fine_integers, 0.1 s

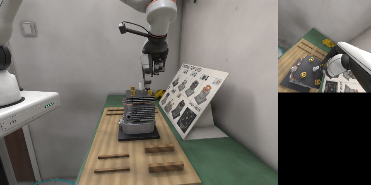R 609 187 1005, -2 -1 -100, -22 98 -1, 0, tips 22 51 176, 23 81 177, 9 62 91, -14 58 81, -31 58 73. Base. Camera 686 -410 1144, -18 94 -28, 98 18 -1
60882,18698,100487,3378,-31061,141,0,2171,5113,17592,2282,8063,17737,907,6216,9127,-1428,5812,8107,-3066,5834,7317,0,0,0

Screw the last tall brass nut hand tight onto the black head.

60937,18680,100589,-437,-31469,56,0,2271,6413,17192,2482,6963,17337,907,6416,8927,-1419,5982,7965,-3066,5934,7217,2,0,-1
